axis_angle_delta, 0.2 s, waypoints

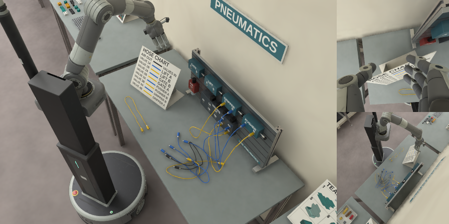R 618 -197 376, 32 -15 -93, -69 -72 -13, 76, tips 0 -58 176, 30 43 178, 0 42 178, -30 42 178. Base. Camera -719 -960 1515, 57 31 -76, 46 -89 -2

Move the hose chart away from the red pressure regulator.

position: 0.1 0.0 -1.2; rotation: -0.14 0.58 -0.80 14.4; gripper: 5.8; thumb: 0.0 1.0 0.0; index: 0.0 -1.1 0.0; middle: 0.0 -0.8 0.0; ring: 0.0 -0.9 0.0
base: 0.0 0.0 0.0
